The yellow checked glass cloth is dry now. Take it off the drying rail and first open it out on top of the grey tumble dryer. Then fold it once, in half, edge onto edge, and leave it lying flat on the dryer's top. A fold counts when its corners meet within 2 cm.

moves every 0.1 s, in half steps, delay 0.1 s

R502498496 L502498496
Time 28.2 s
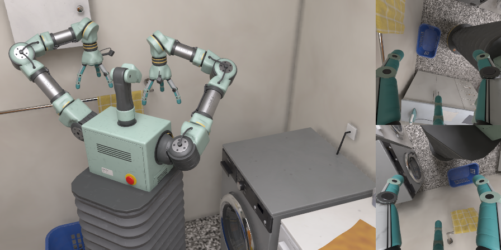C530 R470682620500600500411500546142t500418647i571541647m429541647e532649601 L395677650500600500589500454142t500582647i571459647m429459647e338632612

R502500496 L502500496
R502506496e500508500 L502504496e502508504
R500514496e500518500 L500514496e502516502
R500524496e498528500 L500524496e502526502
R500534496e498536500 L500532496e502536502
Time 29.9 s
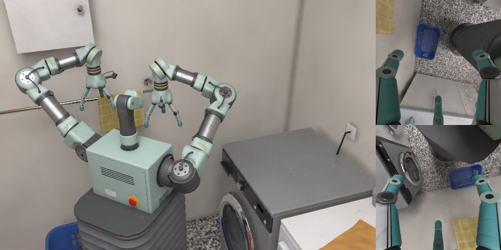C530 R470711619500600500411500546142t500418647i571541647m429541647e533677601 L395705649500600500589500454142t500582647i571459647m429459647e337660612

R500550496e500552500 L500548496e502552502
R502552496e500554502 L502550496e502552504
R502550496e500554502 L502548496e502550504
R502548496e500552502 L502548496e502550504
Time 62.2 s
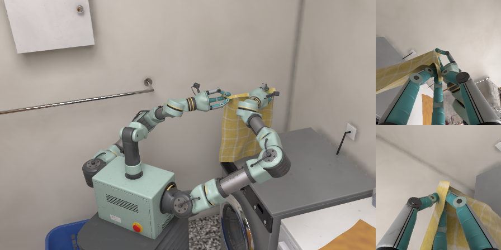C530 R587691646548506587497600495000t500495647i510500649m504507646e573704528 L542691634596493526494400499000t500508648i504495647m494496648e445735658

R592504434498512500500e524552460 L588502424502518498500
R592506434498512500500e518546458 L586504424502518498500
R590504434498512500500e514542460 L586502422502520498500
R590504432498512500500e510536462 L584504422500520496500
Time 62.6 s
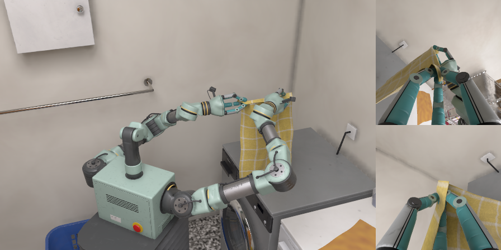C530 R603692635554507584496600494000t500495647i510500649m504508646e577712520 L558692622598493517493400499000t500508648i504495647m494496648e456735650

R590504432500512500500e510540466 L584504422500520496500e550482446
R592504434500512500500e512544472 L584504424502518496500e540460446
R592506434498514500500e512544478 L586504424502518498500e538452442
R592506434498514500500e508536480 L586504424502518498500e540452434
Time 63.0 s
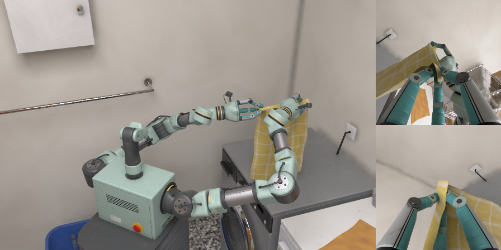C530 R618693623559508581495600494000t500495646i510500649m504508646e578719512 L574694610599492507492400500000t500508648i504495647m494496648e465733641

R590504432498512500500 L584504422500520498500e540450426
R570502448498510500500 L562502436502516498500e528454438
R540500470 Le516470462
R514498492500504498500
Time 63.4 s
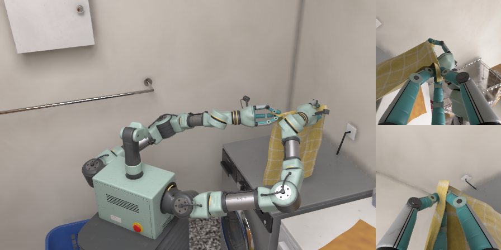C530 R633695612564509577494600494000t500495646i510500649m504508646e579725508 L589695599600492497492400501000t500508648i504495647m494496648e471724630

L492496490500504498500
L492496490
hold
R502496500
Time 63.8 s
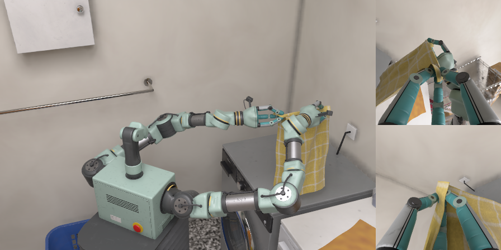C530 R635695611564509576494600494000t500495646i510500649m504508646e579726508 L590695598600491496491400501000t500508648i504495647m494496648e471722628

hold
hold
L492496488
R500496502
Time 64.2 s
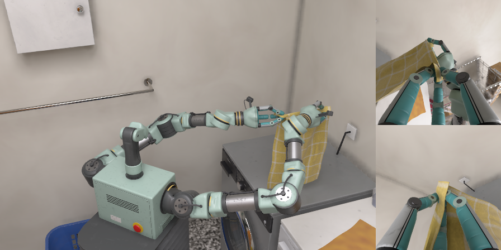C530 R635695610565509576494600494000t500495646i510500649m504508646e579726508 L591695598600491496491400501000t500508648i504495647m494496648e471722628

hold
hold
hold
hold
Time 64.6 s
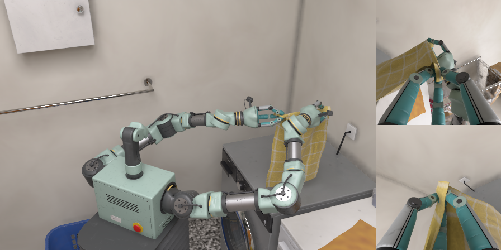C530 R635695610565509576494600494000t500495646i510500649m504508646e579726508 L591695598600491496491400501000t500508648i504495647m494496648e471722628

hold
hold
hold
hold
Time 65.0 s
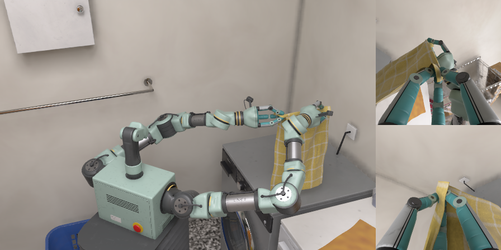C530 R635695610565509576494600494000t500495646i510500649m504508646e579726508 L591695598600491496491400501000t500508648i504495647m494496648e471722628

hold
hold
hold
hold
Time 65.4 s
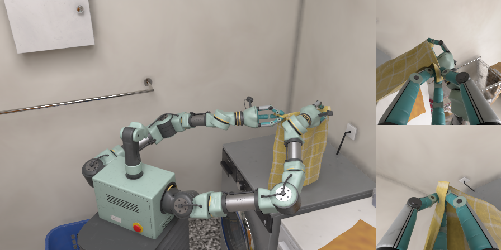C530 R635695610565509576494600494000t500495646i510500649m504508646e579726508 L591695598600491496491400501000t500508648i504495647m494496648e471722628

hold
hold
hold
hold
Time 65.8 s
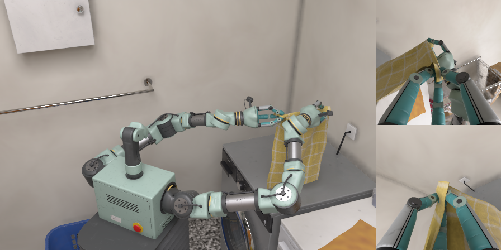C530 R635695610565509576494600494000t500495646i510500649m504508646e579726508 L591695598600491496491400501000t500508648i504495647m494496648e471722628

hold
hold
hold
hold
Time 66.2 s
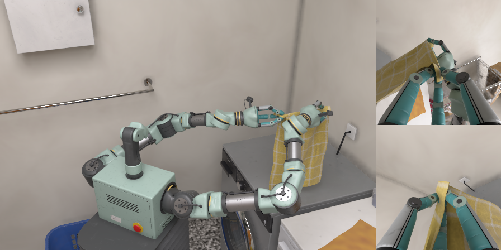C530 R635695610565509576494600494000t500495646i510500649m504508646e579726508 L591695598600491496491400501000t500508648i504495647m494496648e471722628

hold
hold
hold
hold
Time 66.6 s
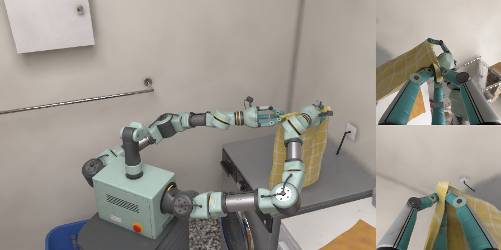C530 R635695610565509576494600494000t500495646i510500649m504508646e579726508 L591695598600491496491400501000t500508648i504495647m494496648e471722628

hold
hold
hold
hold
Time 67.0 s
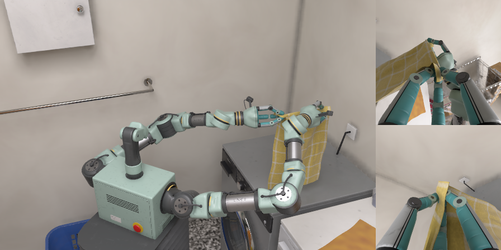C530 R635695610565509576494600494000t500495646i510500649m504508646e579726508 L591695598600491496491400501000t500508648i504495647m494496648e471722628

hold
hold
hold
hold
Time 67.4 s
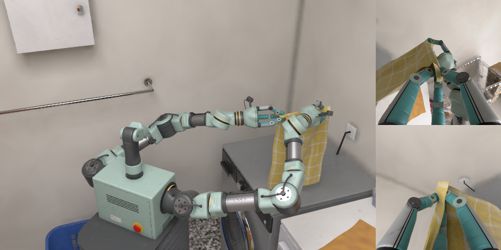C530 R635695610565509576494600494000t500495646i510500649m504508646e579726508 L591695598600491496491400501000t500508648i504495647m494496648e471722628

hold
hold
hold
hold
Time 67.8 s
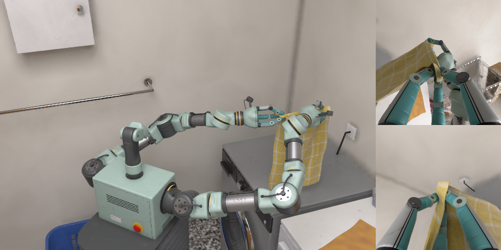C530 R635695610565509576494600494000t500495646i510500649m504508646e579726508 L591695598600491496491400501000t500508648i504495647m494496648e471722628

hold
hold
hold
hold
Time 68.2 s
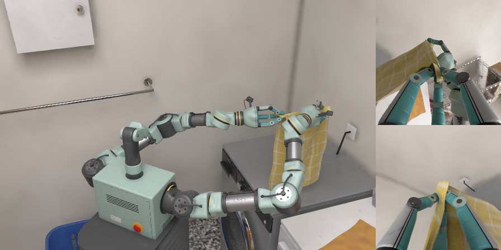C530 R635695610565509576494600494000t500495646i510500649m504508646e579726508 L591695598600491496491400501000t500508648i504495647m494496648e471722628

hold
hold
hold
hold
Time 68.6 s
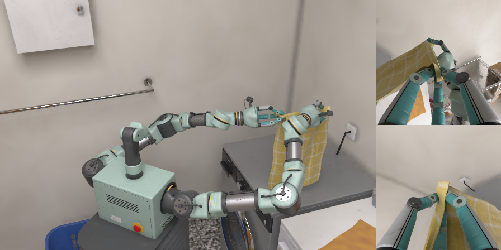C530 R635695610565509576494600494000t500495646i510500649m504508646e579726508 L591695598600491496491400501000t500508648i504495647m494496648e471722628

hold
hold
hold
hold
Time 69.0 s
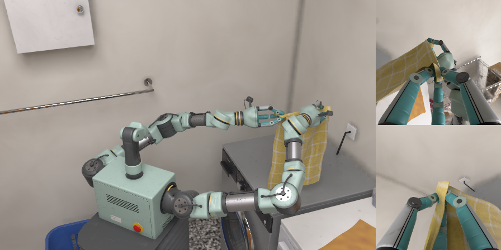C530 R635695610565509576494600494000t500495646i510500649m504508646e579726508 L591695598600491496491400501000t500508648i504495647m494496648e471722628

hold
R494520524498500500500 L486522506502498502500
R488546544496498502500 L480546526502494506500
R484566562494496502500 L474566544500492508500
R484572568496494502500 L474570550500490508500
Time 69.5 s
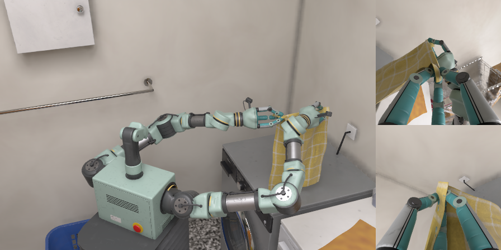C530 R634698613564509576494600493000t500495646i510500649m504508646e580726509 L590698600600493498493400501000t500508648i504495647m494496648e470724630

R482572568496494502500 L472572548500490510500
R482572566496494502500 L472570546502490510500
R482570564496496502500 L472570546502492510500
R482570566496494502500 L474570546500492510500
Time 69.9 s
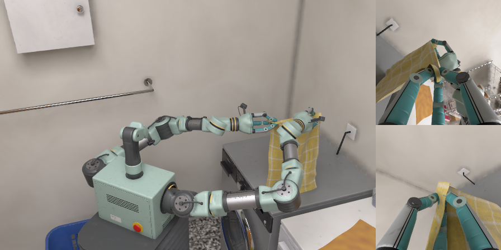C530 R632709623561512578492599491000t500495646i510500649m504508646e581727513 L587709609600498504498400501000t500508648i504495647m494496648e467731638

R482572568494494502500 L474570548500490510500
R482572568 L474570550500490510500
R482570568496496502500 L472570550500490508500
R482570568496496502500 L472568550500490508500
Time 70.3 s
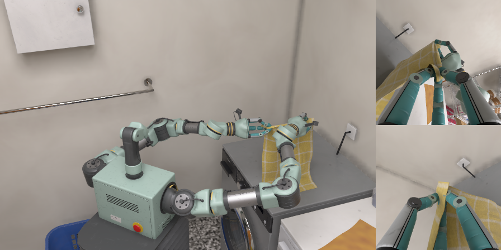C530 R628723635558516580491599487000t500495646i510500649m504508646e582728520 L583724621599505512505400501000t500508648i504496647m494496649e463737644

R482568568496496502500 L472568550500490508500
R482570568496496502500 L474566552500490508500
R480568570496496502500e502510572 L472566552500492506500
R480568570e500510572 L472566556498490506500
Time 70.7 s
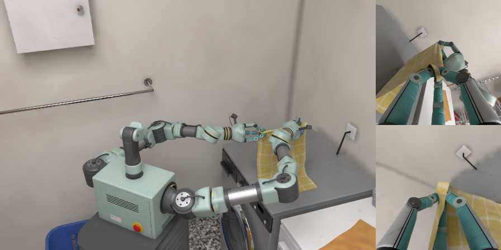C530 R625734645556518581490598485000t500495646i510500649m504508646e583730528 L580735630598510518509400502000t500508648i504496647m494496649e459743649

R478568572496498500500 L472566556498490506500e478552522
R478568572496498500500 L472564556498490506500
R478568572496498502500 L472564556498490506500
R480566570496498502500 L474564558500490504500
